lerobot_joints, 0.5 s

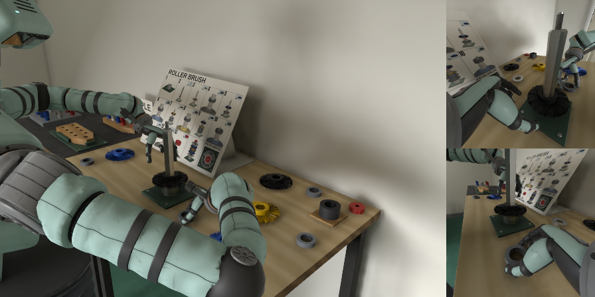R joints 48 67 -45 112 117 -51 23, 449 -120 12, -42 49 -76, 77 64 0, 28, tips 13 11 105, 13 67 106, 5 36 62. L joints 73 66 -60 106 117 -45 35, 514 76 81, -36 -53 -77, -83 56 0, 41, tips 13 -2 104, 13 -75 105, 5 -37 59. Torso joints 156. Base. Camera -31 -766 537, 63 67 -39, 73 -68 0
{"right_j1.pos": 48.4, "right_j2.pos": 66.6, "right_j3.pos": -45.0, "right_j4.pos": 112.3, "right_j5.pos": 117.2, "right_j6.pos": -50.9, "right_j7.pos": 22.8, "right_grip.pos": 35, "right_thumb_x.pos": 12.9, "right_thumb_y.pos": 10.8, "right_thumb_z.pos": 104.7, "right_index_x.pos": 12.6, "right_index_y.pos": 67.4, "right_index_z.pos": 105.9, "right_middle_x.pos": 5.5, "right_middle_y.pos": 36.3, "right_middle_z.pos": 62.0, "left_j1.pos": 72.7, "left_j2.pos": 65.7, "left_j3.pos": -60.3, "left_j4.pos": 106.1, "left_j5.pos": 117.5, "left_j6.pos": -44.8, "left_j7.pos": 34.8, "left_grip.pos": 51, "left_thumb_x.pos": 13.1, "left_thumb_y.pos": -2.3, "left_thumb_z.pos": 104.5, "left_index_x.pos": 12.6, "left_index_y.pos": -75.4, "left_index_z.pos": 105.4, "left_middle_x.pos": 5.1, "left_middle_y.pos": -37.3, "left_middle_z.pos": 58.7, "t1.pos": 156.0, "forward.pos": 0.0, "left.pos": 0.0, "turn_left.pos": 0.0}

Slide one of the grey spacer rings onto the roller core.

{"right_j1.pos": 50.3, "right_j2.pos": 67.9, "right_j3.pos": -44.7, "right_j4.pos": 113.8, "right_j5.pos": 118.0, "right_j6.pos": -51.6, "right_j7.pos": 25.3, "right_grip.pos": 13, "right_thumb_x.pos": 12.7, "right_thumb_y.pos": 21.5, "right_thumb_z.pos": 103.8, "right_index_x.pos": 13.3, "right_index_y.pos": 54.6, "right_index_z.pos": 104.0, "right_middle_x.pos": 5.5, "right_middle_y.pos": 36.3, "right_middle_z.pos": 60.0, "left_j1.pos": 57.1, "left_j2.pos": 80.0, "left_j3.pos": -48.1, "left_j4.pos": 105.7, "left_j5.pos": 140.3, "left_j6.pos": -54.6, "left_j7.pos": 11.6, "left_grip.pos": 52, "left_thumb_x.pos": 13.2, "left_thumb_y.pos": -2.0, "left_thumb_z.pos": 104.4, "left_index_x.pos": 12.7, "left_index_y.pos": -75.8, "left_index_z.pos": 105.4, "left_middle_x.pos": 5.1, "left_middle_y.pos": -36.3, "left_middle_z.pos": 61.7, "t1.pos": 156.0, "forward.pos": 0.0, "left.pos": 0.1, "turn_left.pos": 0.0}
